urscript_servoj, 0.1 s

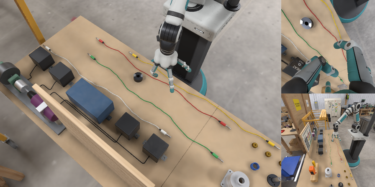R joints -17 13 118 0 49 -73, 487 135 157, 0 0 -100, 0 100 0, 158, tips 0 28 107, 37 -12 147, 69 95 129, -69 95 129, -37 -12 147. Torso joints 721. Base. Camera 1014 408 1008, -38 -29 -88, -63 78 1
servoj([-0.3048, 0.2202, 2.0622, -0.0005, 0.8608, -1.2656])
rq_move(0)
set_thumb([0.000, 0.028, 0.107])
set_index([0.037, -0.012, 0.147])
set_middle([0.069, 0.095, 0.129])
set_ring([-0.069, 0.095, 0.129])
set_little([-0.037, -0.012, 0.147])
set_torso([0.721])
set_base([0.000, 0.000, 0.0000])

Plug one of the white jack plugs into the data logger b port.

servoj([-0.3045, 0.2138, 2.0573, -0.0006, 0.8716, -1.2659])
set_thumb([0.000, 0.028, 0.106])
set_torso([0.695])
set_base([0.000, 0.000, -0.0003])
